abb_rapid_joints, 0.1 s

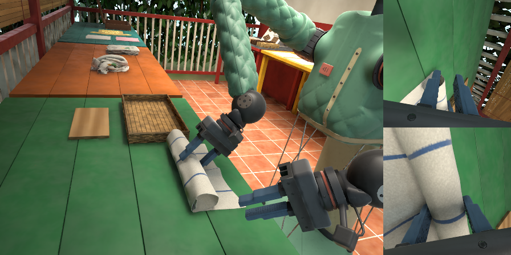R joints 116 -3 -128 102 -116 60 30, 765 204 839, 66 -2 -75, 75 -3 66, 50. L joints 66 85 -74 118 80 -27 -85, 743 454 904, 72 -43 -54, 47 -28 84, 22. Torso joints 554. Camera 986 750 1226, -32 -84 -44, -95 31 11
T_ROB_R: MoveAbsJ [115.8,-3.3,-128.3,101.8,-116.3,59.6,29.8], vmax, fine, tool0;
T_ROB_R: g_MoveTo 50.2;
T_ROB_L: MoveAbsJ [65.9,85.0,-73.6,118.2,79.6,-26.9,-84.6], vmax, fine, tool0;
T_ROB_L: g_MoveTo 22.0;
Set_torso [554.0];

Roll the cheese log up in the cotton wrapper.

T_ROB_R: MoveAbsJ [115.9,-3.3,-128.3,101.8,-116.2,59.7,29.8], vmax, fine, tool0;
T_ROB_R: g_MoveTo 64.2;
